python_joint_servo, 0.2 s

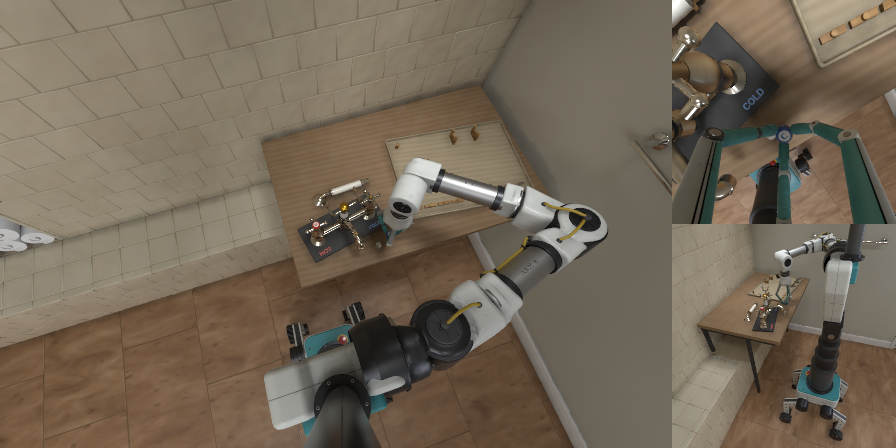R joints 80 78 -88 126 -100 83 21, 355 -295 834, 0 -1 -100, -89 -46 0, 18, tips 0 -16 198, 14 8 199, -13 7 198. Torso joints 317. Base. Camera 82 -27 1816, 34 -10 -93, -30 -95 0
arm.servo_j([1.389, 1.368, -1.532, 2.199, -1.739, 1.448, 0.368])
arm.gripper.move(0.018)
arm.move_thumb(0.000, -0.016, 0.198)
arm.move_index(0.014, 0.008, 0.199)
arm.move_middle(-0.013, 0.007, 0.198)
torso.move(0.317)
base.move(0.000, 0.000, 0.000)

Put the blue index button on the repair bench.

arm.servo_j([1.349, 1.352, -1.631, 2.170, -1.827, 1.337, 0.379])
arm.gripper.move(0.004)
arm.move_thumb(0.000, -0.001, 0.193)
arm.move_index(-0.010, -0.004, 0.188)
arm.move_middle(0.010, -0.004, 0.188)
